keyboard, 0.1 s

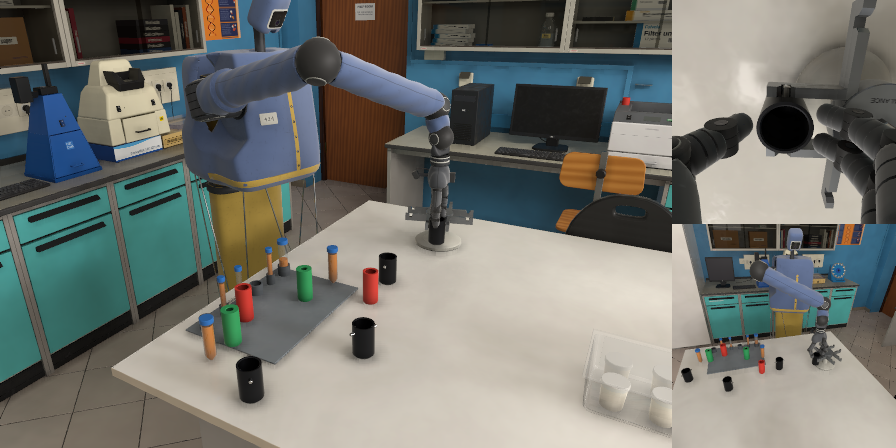R 318 631 1589, 1 100 1, 27 -1 96, 58, tips 0 -41 177, 15 39 178, -15 40 178. Base. Camera 1666, -1 38 93, 100 2 0

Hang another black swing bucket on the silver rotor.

> a7 r13 s10 q2
